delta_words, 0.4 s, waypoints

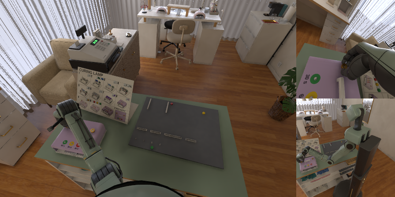R -467 707 468, -3 100 1, -79 -3 62, 16, tips 18 39 148, 31 74 150, 8 74 149, -13 50 70. Base. Camera 816, 0 72 70, 100 0 0

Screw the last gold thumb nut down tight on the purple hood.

R left 1 cw 33 tipright 1 close 15t502508498i499495499m499496499r500500499 B500500500
